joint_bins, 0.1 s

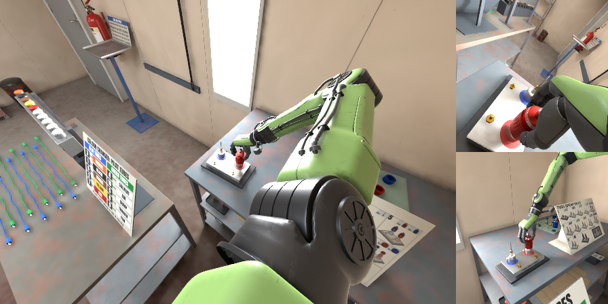R joints -53 92 92 1 89, 372 -509 955, 0 0 -100, 100 7 0, 37, tips 15 20 124, 24 72 125, 6 72 125, -10 43 56. Torso joints 850. Base. Head -52 50. Camera 97 -61 1601, 39 -51 -77, -79 -61 0

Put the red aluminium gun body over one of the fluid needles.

128 128 128 128 128 58 128 128 128 128 128 128 128 128 128 128 128 128 128 128 128 128 128 128
